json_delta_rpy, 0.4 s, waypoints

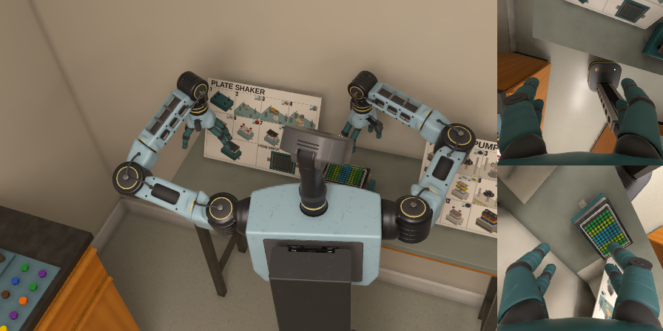R 494 -116 239, 1 -1 -100, -60 80 -1, 82, tips 19 -51 133, 19 48 134, -19 48 134, -19 -48 134. L 379 347 345, 0 0 -100, 0 -100 0, 112, tips 19 66 131, 19 -66 131, -19 -66 131, -19 66 131. Base. Camera -830 -96 1638, 64 17 -75, 12 -98 -12

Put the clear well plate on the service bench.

{"right": {"position": {"x": -47.4, "y": 49.9, "z": -67.4}, "rotation": {"roll": 0.4, "pitch": 0.3, "yaw": 34.9}, "grip": 0.93, "thumb": {"thumb_x": 0.0, "thumb_y": -9.0, "thumb_z": -2.0}, "index": {"index_x": 0.0, "index_y": 12.2, "index_z": -3.1}, "middle": {"middle_x": 0.0, "middle_y": 12.2, "middle_z": -3.1}, "ring": {"ring_x": 0.0, "ring_y": -12.2, "ring_z": -3.1}}, "left": {"position": {"x": 0.3, "y": 0.0, "z": -0.1}}}
